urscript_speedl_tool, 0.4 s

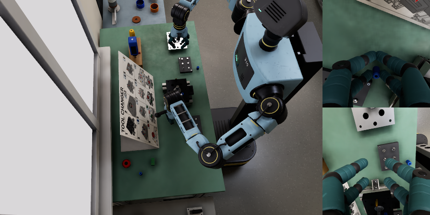R 66 1106 868, 0 100 0, 100 0 -8, 26, tips 19 -21 131, 19 21 131, -19 21 131, -19 -21 131. L 28 1234 497, 0 100 0, -40 0 92, 0, tips 19 5 130, 19 -6 131, -19 -12 131, -19 12 131. Base. Camera 2106, -2 91 41, 100 2 0

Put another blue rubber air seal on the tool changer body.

speedl(in_tool([0.000, 0.000, 0.000, 0.00, 0.00, 0.00]), a=5) # right
rq_move(195) # right
set_thumb([0.000, 0.000, 0.000]) # right
set_index([0.000, 0.000, 0.000]) # right
set_middle([0.000, 0.000, 0.000]) # right
set_ring([0.000, 0.000, 0.000]) # right
speedl(in_tool([-0.001, 0.005, -0.138, 0.00, 0.00, 0.16]), a=5) # left
rq_move(255) # left
set_thumb([0.000, 0.000, 0.000]) # left
set_index([0.000, 0.000, 0.000]) # left
set_middle([0.000, 0.000, 0.000]) # left
set_ring([0.000, 0.000, 0.000]) # left
set_base([0.000, 0.000, 0.000])
